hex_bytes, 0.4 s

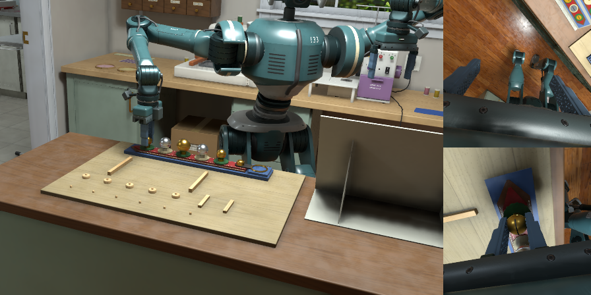R -202 523 1411, 0 100 0, 32 0 95, 26. L 513 260 1380, 0 100 0, -97 0 -23, 110. Base. Camera 581, 2 35 94, 100 -6 0

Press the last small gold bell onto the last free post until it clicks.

7FA8087AA800800800FFF800800800800800800000800800800
